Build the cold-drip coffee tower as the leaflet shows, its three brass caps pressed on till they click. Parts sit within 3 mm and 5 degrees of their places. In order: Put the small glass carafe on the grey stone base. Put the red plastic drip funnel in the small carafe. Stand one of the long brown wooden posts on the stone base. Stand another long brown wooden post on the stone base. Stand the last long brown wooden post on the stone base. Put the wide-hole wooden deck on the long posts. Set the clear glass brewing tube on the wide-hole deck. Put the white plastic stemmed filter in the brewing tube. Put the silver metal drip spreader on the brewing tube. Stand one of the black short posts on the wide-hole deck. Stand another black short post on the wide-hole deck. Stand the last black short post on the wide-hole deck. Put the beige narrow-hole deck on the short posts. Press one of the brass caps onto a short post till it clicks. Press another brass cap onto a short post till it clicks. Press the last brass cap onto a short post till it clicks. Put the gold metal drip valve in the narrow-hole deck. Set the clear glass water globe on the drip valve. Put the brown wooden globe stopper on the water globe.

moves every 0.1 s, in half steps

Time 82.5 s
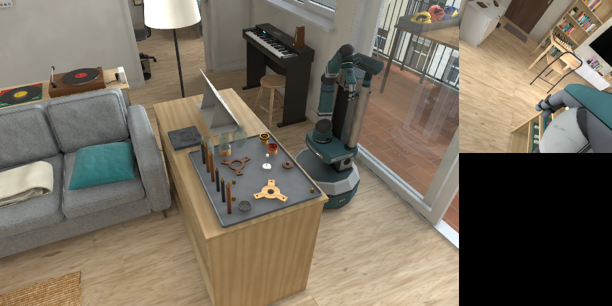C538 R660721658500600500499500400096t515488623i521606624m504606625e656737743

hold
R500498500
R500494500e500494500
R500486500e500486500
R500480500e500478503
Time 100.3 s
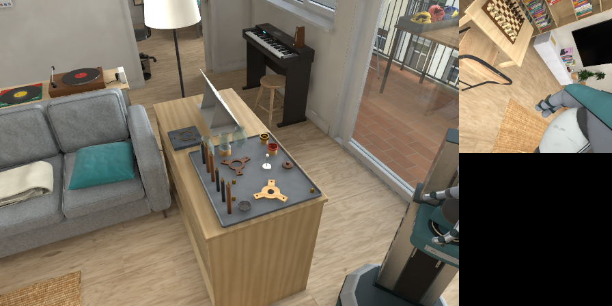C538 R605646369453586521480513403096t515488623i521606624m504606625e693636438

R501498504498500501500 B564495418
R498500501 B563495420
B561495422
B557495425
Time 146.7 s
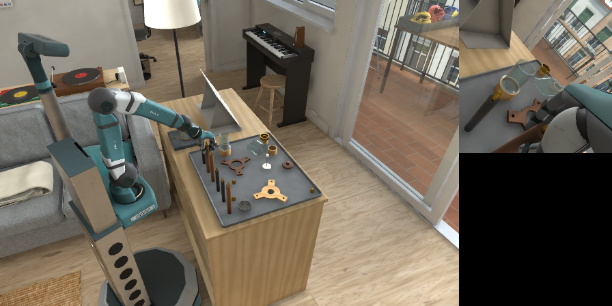C538 R464739560500600500582500557015t515529625i522561625m504556626e383636499

Rt501514496i499492498m500499498
hold
R500494500t501514496i500491497m500496498
R500482500
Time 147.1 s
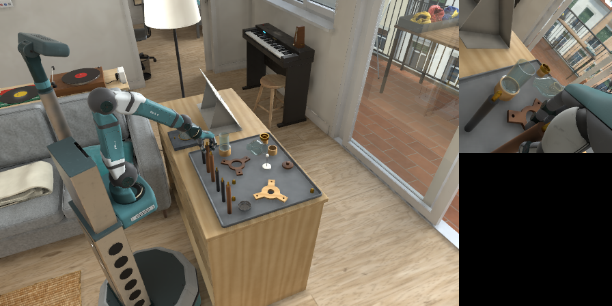C538 R464739560500600500582500557012t514532624i521560625m504557625e383636499

R500466500
R501454502
R501440502
R500428500
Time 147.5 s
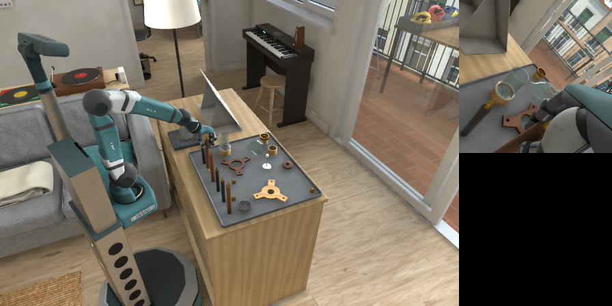C538 R464730560500600500582500557011t514532624i522560625m504556625e378636496

R499416498
R499410498500500500500
R500406500
R500402500
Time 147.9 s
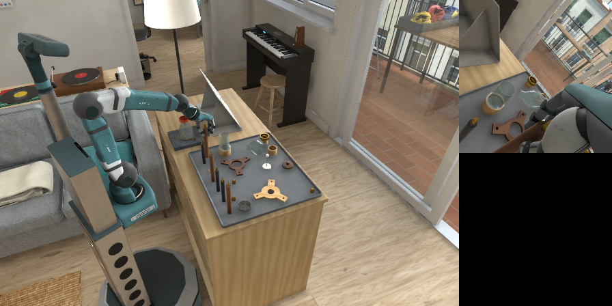C538 R464712560500600500582500557011t514532624i522560625m504556625e372637492

R496408508500498500500
R488416525500492500500
R481440550500486500500
R473468573500480500500i498490497
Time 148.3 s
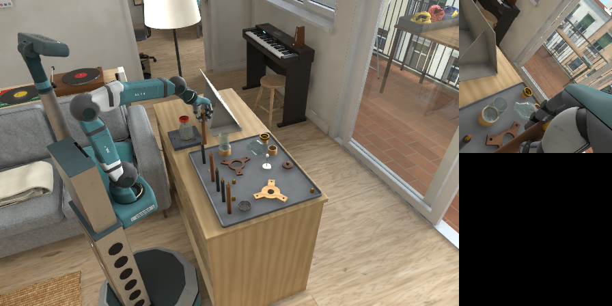C538 R462695565501600500579500561011t514532624i522560625m504556625e371637491

R466490587500478500500t502515495i498488496
R462496592501476502500t503517495i498487496m501496498
R462498595501478502500t503518494
R461500598501478502500i499486495
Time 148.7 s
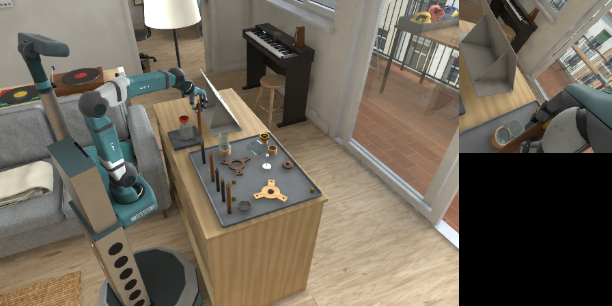C538 R456693582500600499568500573011t515532624i521560626m504556625e378636495

R461502598501478502500
R461502598502480499500
R462502595503480500500
R462502595503482500500
